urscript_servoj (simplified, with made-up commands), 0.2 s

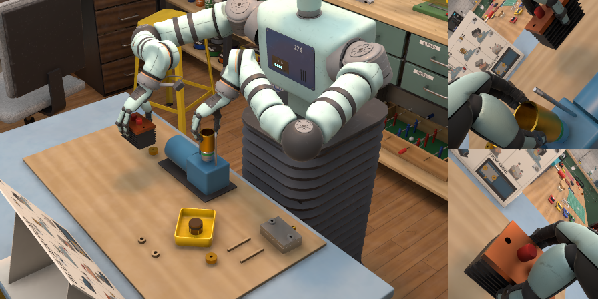R joints 65 52 -47 117 81 -112 104, 521 -143 966, 0 0 -100, 100 -1 0, 52, tips 12 6 105, 18 70 105, 4 71 105. L joints 80 33 -62 128 98 -137 143, 402 5 976, 0 0 -100, -99 11 0, 36, tips 13 -15 104, 17 -63 105, 4 -63 106. Torso joints 229. Base. Camera 1161 1010 1767, -53 -65 -55, -78 63 1
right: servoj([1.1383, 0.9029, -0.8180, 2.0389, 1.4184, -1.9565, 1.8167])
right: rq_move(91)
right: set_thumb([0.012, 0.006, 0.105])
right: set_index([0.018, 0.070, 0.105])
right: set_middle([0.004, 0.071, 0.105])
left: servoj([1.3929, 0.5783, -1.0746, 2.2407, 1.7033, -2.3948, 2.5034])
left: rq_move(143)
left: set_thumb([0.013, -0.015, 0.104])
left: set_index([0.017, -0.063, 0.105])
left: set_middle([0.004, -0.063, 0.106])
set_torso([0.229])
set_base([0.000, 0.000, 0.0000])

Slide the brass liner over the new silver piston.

right: servoj([1.1419, 0.9043, -0.8171, 2.0405, 1.4243, -1.9603, 1.8196])
right: rq_move(139)
right: set_thumb([0.016, 0.045, 0.095])
right: set_index([0.017, 0.045, 0.099])
right: set_middle([0.003, 0.057, 0.102])
left: servoj([1.3799, 0.5737, -1.0810, 2.2394, 1.6832, -2.3921, 2.4976])
left: rq_move(191)
left: set_thumb([0.014, -0.031, 0.102])
left: set_index([0.017, -0.053, 0.103])
left: set_middle([0.003, -0.056, 0.103])
set_base([0.000, 0.000, -0.0002])
